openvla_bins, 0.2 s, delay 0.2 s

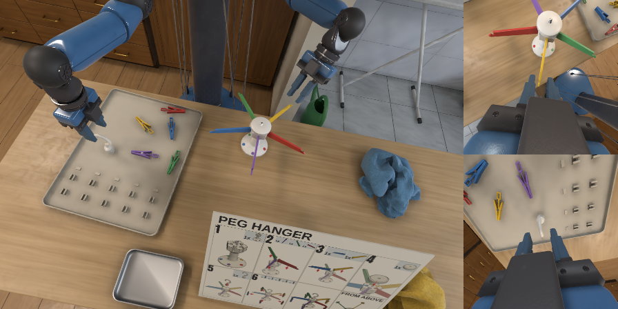R -365 -66 679, -9 44 89, -29 85 -45, 39. L 194 -179 771, -47 69 55, -67 -68 28, 24. Camera 1556, 9 -44 -89

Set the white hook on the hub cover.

128 128 128 128 128 128 103 128 128 128 128 128 128 65
